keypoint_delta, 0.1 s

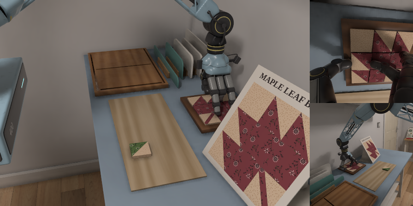R 218 568 946, 2 100 -9, 25 -9 -96, 47, tips 0 -37 159, 30 110 168, 0 34 162, -30 111 167. Camera 598, 0 53 85, 100 -1 0

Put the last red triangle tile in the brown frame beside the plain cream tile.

R499502501501500496499501505t500500501i500501500m500499500r500501500
